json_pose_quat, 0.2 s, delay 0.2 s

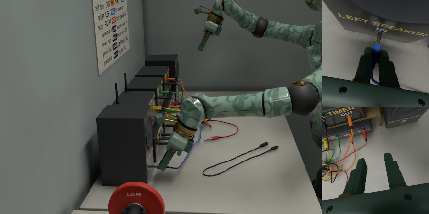R 612 -200 284, 45 3 -89, 7 -100 0, 30. L 642 515 48, 50 4 -86, 7 -100 0, 13. Base. Camera 366 1735 622, 21 -93 -30, -98 -21 -4
{"right": {"position": [0.612, -0.200, 0.284], "rotation": [0.009, -0.973, -0.035, -0.229], "gripper": 0.030}, "left": {"position": [0.642, 0.515, 0.048], "rotation": [0.009, -0.965, -0.034, -0.260], "gripper": 0.013}, "base": [0.000, 0.000, 0.000]}

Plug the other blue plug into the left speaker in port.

{"left": {"position": [0.652, 0.515, 0.047], "rotation": [0.009, -0.965, -0.033, -0.259], "gripper": 0.000}}
